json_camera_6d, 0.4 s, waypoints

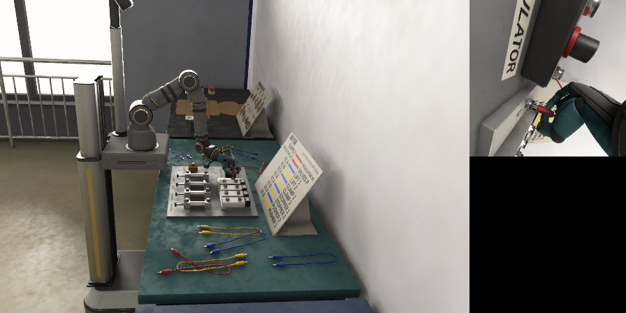R -2 81 1796, 27 72 -64, 95 -12 28, 1, tips 15 29 90, 16 47 91, 5 38 53. Base. Camera 832, 6 -92 -39
{"arm": {"position": [-0.002, 0.081, 1.796], "rotation": [-0.128, 0.683, 0.719, 0.953, -0.116, 0.279], "gripper": 0.001, "thumb": [0.015, 0.029, 0.090], "index": [0.016, 0.047, 0.091], "middle": [0.005, 0.038, 0.053]}, "base": [0.000, 0.000, 0.000]}

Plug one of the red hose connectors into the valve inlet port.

{"arm": {"position": [-0.002, 0.081, 1.798], "rotation": [-0.128, 0.676, 0.725, 0.953, -0.118, 0.279], "gripper": 0.000, "thumb": [0.018, 0.045, 0.080], "index": [0.019, 0.031, 0.081], "middle": [0.005, 0.038, 0.053]}, "base": [0.000, 0.000, 0.000]}
